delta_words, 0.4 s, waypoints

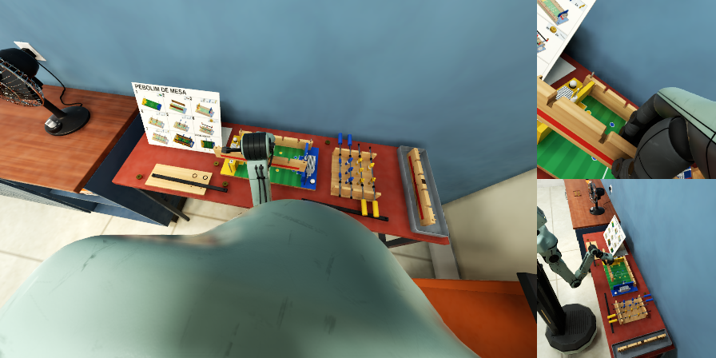R -36 607 425, -3 100 1, 18 0 98, 10, tips 19 38 148, 30 67 150, 7 67 149, -13 51 67. Base. Head 20 62. Camera 786, 0 88 47, 100 0 0

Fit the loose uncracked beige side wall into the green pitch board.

R right 32 down 28 near 10 tipaway 0 close 10t502522493i498489496m500490495r500500500 B500500500 E499500
